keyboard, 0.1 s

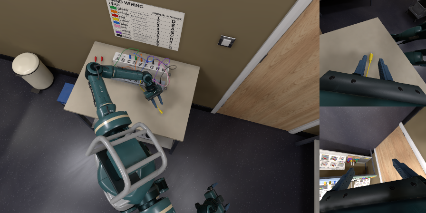R 379 1245 -45, 63 71 33, -47 0 88, 110. L 30 1261 493, 37 76 -54, -82 0 -57, 33. Base. Camera 1344, 3 93 35, 100 -3 0

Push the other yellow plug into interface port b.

L> d2 f3 s2 k1 q2 l1
